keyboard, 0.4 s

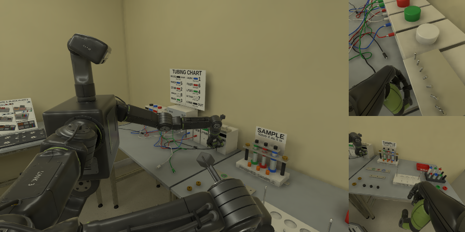R 139 376 363, -17 90 40, 92 0 40, 17, tips 17 24 107, 17 69 107, 6 43 74, -10 40 66, -21 39 60. L 287 549 1120, 55 83 -3, 59 -42 -69, 1, tips 16 -34 106, 18 -56 108, 6 -45 63, -10 -43 56, -22 -42 50. Base. Camera 1445, 0 28 96, 100 1 0

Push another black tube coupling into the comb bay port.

L> d2 f1 w1 x1
